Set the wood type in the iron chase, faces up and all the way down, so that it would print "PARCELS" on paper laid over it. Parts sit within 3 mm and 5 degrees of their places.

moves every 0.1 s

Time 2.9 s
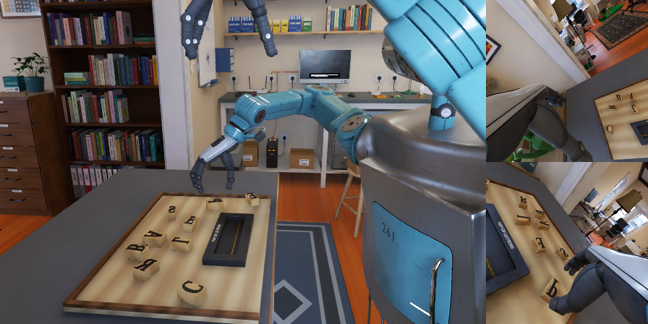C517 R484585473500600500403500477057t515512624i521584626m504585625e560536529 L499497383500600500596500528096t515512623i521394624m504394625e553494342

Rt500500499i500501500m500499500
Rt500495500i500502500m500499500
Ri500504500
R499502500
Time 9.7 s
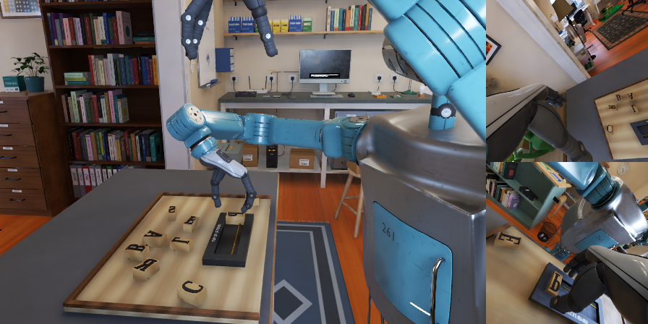C517 R494585448499600498594500466053t515513625i521581625m504581626e515552505 L500497383500600500596500528096t515512623i521394624m504394625e553494342

R478492488500548500500e510493512
R476495489500551500500e513493515
R476497489500552500500e515496515
R477498488500552500500e515497515
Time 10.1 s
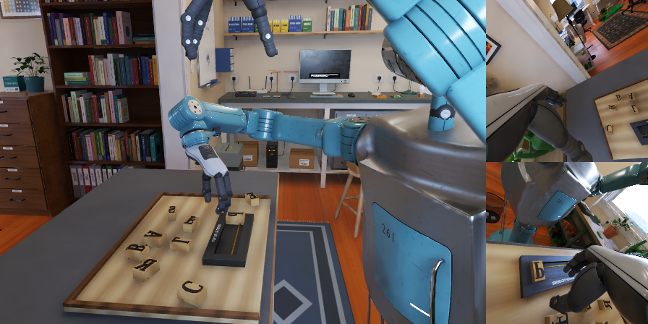C517 R485582443498600500548501412053t515513625i521581625m504581626e520550510 L499497383500600500596500528096t515512623i521394624m504394625e553495342

R478499488500551500500e514496513
R477500488499551500500
R476499488499551501500
R477500489500551501500
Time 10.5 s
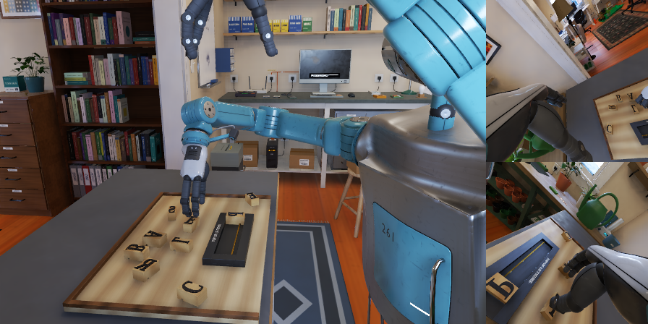C517 R476582439499600501485501401053t515512625i521581625m504581626e524549514 L499497383500600500596500528096t515512623i521394624m504394625e553495342

R476500489500551500500
R476502488499551501500
R477503488499551501500
R477503487500552501500e474495473
